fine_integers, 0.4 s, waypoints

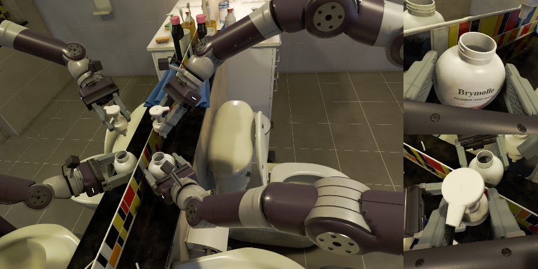R 737 -167 170, 59 52 -61, 67 -75 0, 43. L 744 -105 59, 68 -69 -23, -71 -70 -1, 82. Camera 484 322 616, 21 -69 -69, -98 -17 -13
73687,-16650,16993,-24031,-9198,-11769,4290,74377,-10524,5866,19769,-8358,15699,8225

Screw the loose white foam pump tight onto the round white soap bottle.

74240,-10560,15228,-22364,-11090,-11205,3595,74316,-10508,5553,19810,-8387,15653,5328
